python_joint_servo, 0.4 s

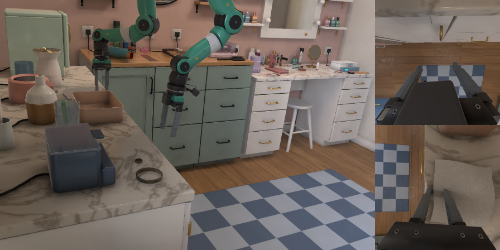R joints 47 -15 95 -160 92 -129, 148 -236 916, 11 38 -92, 99 -16 5, 32. L joints -4 -43 100 -1 -49 4, 34 199 875, 15 0 -99, 0 -100 0, 80. Torso joints 599. Base. Camera 602 1260 1349, -49 -80 -35, -86 50 7
right.servo_j([0.814, -0.268, 1.660, -2.794, 1.607, -2.259])
right.gripper.move(0.032)
left.servo_j([-0.062, -0.749, 1.747, -0.011, -0.848, 0.065])
left.gripper.move(0.080)
torso.move(0.599)
base.move(0.000, 0.000, 0.000)

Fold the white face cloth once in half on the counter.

right.servo_j([0.810, -0.270, 1.663, -2.797, 1.602, -2.248])
right.gripper.move(0.000)
left.servo_j([-0.082, -0.749, 1.750, -0.015, -0.850, 0.088])
